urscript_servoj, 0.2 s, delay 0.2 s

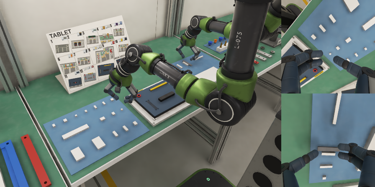R joints 6 16 64 13 -52 154, 582 -262 25, -17 -4 -99, -95 -24 17, 44, tips 0 -31 129, 12 30 130, -12 30 130. L joints 8 -14 110 -25 -64 -140, 422 309 101, 0 0 -100, 72 69 0, 23, tips 0 20 129, 12 -20 130, -12 -20 131. Torso joints 814. Base. Camera -182 676 722, 61 -47 -64, -60 -80 2
servoj([0.1044, 0.2843, 1.1189, 0.2233, -0.9160, 2.6950]) # right
rq_move(167) # right
set_thumb([0.000, -0.031, 0.129]) # right
set_index([0.012, 0.030, 0.130]) # right
set_middle([-0.012, 0.030, 0.130]) # right
servoj([0.1371, -0.2404, 1.9115, -0.4304, -1.1116, -2.4363]) # left
rq_move(208) # left
set_thumb([0.000, 0.020, 0.129]) # left
set_index([0.012, -0.020, 0.130]) # left
set_middle([-0.012, -0.020, 0.131]) # left
set_torso([0.814])
set_base([0.000, 0.000, 0.0000])

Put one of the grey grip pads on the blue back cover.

servoj([0.0942, 0.2984, 1.0563, 0.2112, -0.8696, 2.7082]) # right
rq_move(166) # right
set_thumb([0.000, 0.021, 0.129]) # left
set_middle([-0.012, -0.020, 0.130]) # left
set_base([0.000, 0.000, -0.0002])
